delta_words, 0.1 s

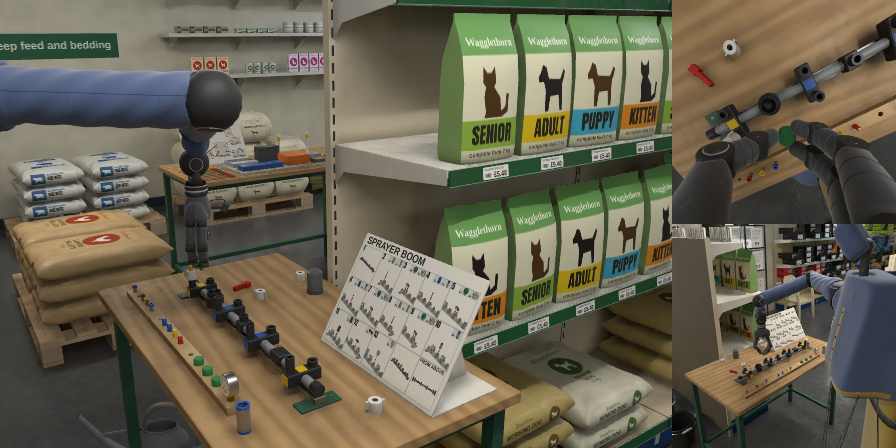R -376 556 1605, -1 100 0, 3 0 -100, 12, tips 0 -18 176, 15 17 178, -15 17 178. Base. Camera 1584, 0 28 96, 100 1 0

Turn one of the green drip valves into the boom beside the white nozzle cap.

R left 3 up 1 away 43 ccw 9 tipright 1 close 12t500509497i500494498m500492497 B500500500
